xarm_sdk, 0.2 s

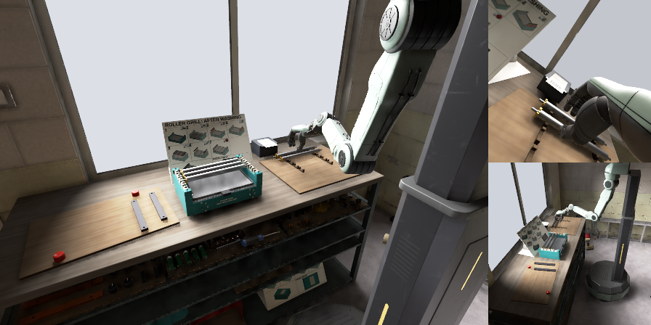R 707 -151 103, 28 2 -96, 96 7 29, 31, tips 19 31 149, 31 81 150, 8 81 150, -14 48 79. Base. Camera -350 574 633, 83 -34 -44, -38 -92 -1
arm.set_servo_cartesian([707.0, -150.6, 103.1, 163.4, -0.1, 94.0])
arm.set_gripper_position(227)
arm.move_thumb(19.4, 31.0, 148.6)
arm.move_index(30.6, 80.9, 149.5)
arm.move_middle(8.2, 80.9, 149.7)
arm.move_ring(-13.7, 48.5, 79.3)
base.move(0.0, 0.0, 0.0)

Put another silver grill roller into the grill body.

arm.set_servo_cartesian([719.7, -192.0, 92.1, 165.4, -0.1, 94.0])
arm.move_thumb(19.7, 30.4, 148.6)
arm.move_index(30.7, 81.0, 149.5)
arm.move_middle(8.2, 81.0, 149.7)
arm.move_ring(-13.7, 48.0, 79.2)
